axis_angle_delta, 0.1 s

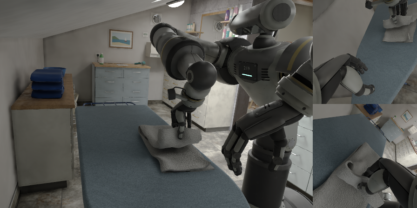R 494 62 954, 0 12 -99, -3 -99 -12, 2, tips 12 28 105, 17 43 106, 5 42 107, -10 39 102, -23 40 92. L 514 372 1030, -15 4 -99, -76 63 14, 38, tips 12 -14 104, 18 -65 105, 3 -64 105, -11 -65 102, -23 -67 92. Camera 791 622 1206, -36 -90 -25, -93 35 7

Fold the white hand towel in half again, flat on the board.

right position: -0.1 2.4 -2.3; rotation: -0.39 -0.76 -0.51 0.6; gripper: 0.0; thumb: 0.5 3.3 -1.7; index: -0.1 -1.8 -0.9; middle: -0.1 -1.2 -0.7; ring: 0.0 -0.1 -0.1; little: 0.0 0.0 0.0
left position: 0.0 0.0 0.0; gripper: 3.8; thumb: 0.0 0.0 0.0; index: 0.0 0.0 0.0; middle: 0.0 -0.1 0.0; ring: 0.0 -0.1 0.0; little: 0.0 0.0 0.0
